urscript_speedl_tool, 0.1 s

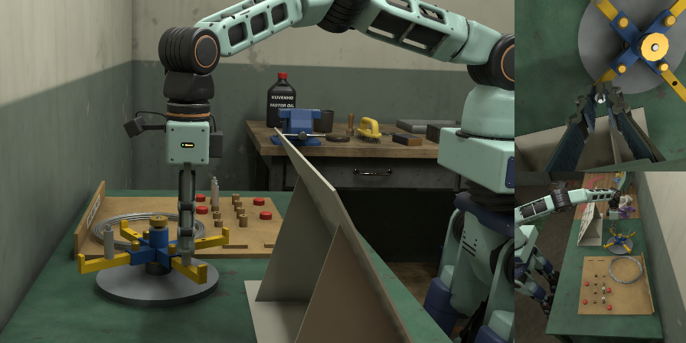R -97 297 886, 0 100 0, -10 0 99, 14. Base. Camera 1249, 1 21 98, 100 -4 0

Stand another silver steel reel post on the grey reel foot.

speedl(in_tool([0.000, 0.000, 0.016, 0.00, 0.00, 0.00]), a=5)
rq_move(242)
set_base([0.000, 0.000, 0.00])
